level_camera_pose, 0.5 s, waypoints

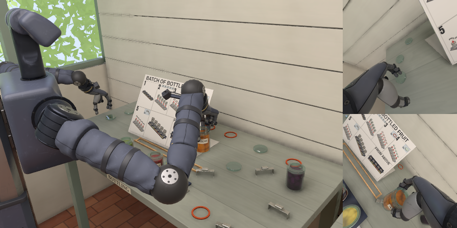R 79 513 997, 0 100 -1, 43 0 90, 51, tips 15 13 124, 24 79 125, 6 79 125, -10 43 56, -22 41 51. L -392 608 1514, 0 100 0, -59 0 -81, 67, tips 15 -6 124, 24 -87 125, 7 -87 125, -10 -40 66, -21 -39 60. Base. Camera 700, -2 40 92, 100 6 0
R520628499500600499543500590051t500500500i500500500m500500500r500500500l500500500 L402652629500600500441500419067t500500500i500500500m500500500r500500500l500500500 B500500500

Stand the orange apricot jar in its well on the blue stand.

R475628518500600499519501598036t501522496i499488498m500489497r500499500l501500500
